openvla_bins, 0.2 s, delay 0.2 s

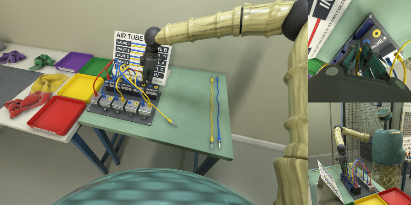R -40 -130 787, -17 67 72, 18 74 -64, 12. Camera 1448, 0 -65 -76

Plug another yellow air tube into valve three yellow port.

127 130 131 128 128 128 0
